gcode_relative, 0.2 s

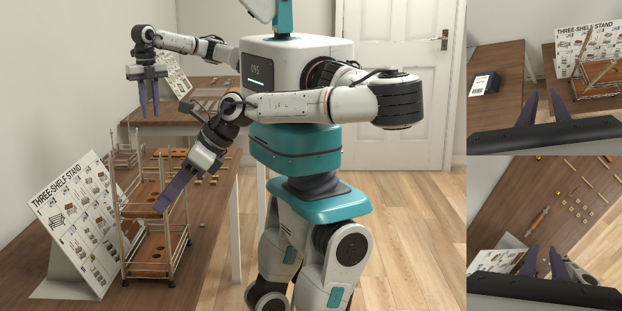R 335 -450 338, 0 1 -100, -100 -5 0, 28. L 472 233 304, 57 -30 -76, -46 -89 0, 32. Base. Camera 690 1231 729, -34 -89 -31, -93 37 -4

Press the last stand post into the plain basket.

T1 G91 G1 X-16.5 Y-37.1 Z-18.5 A-0.2 B-0.2 C-4.8 S27.7
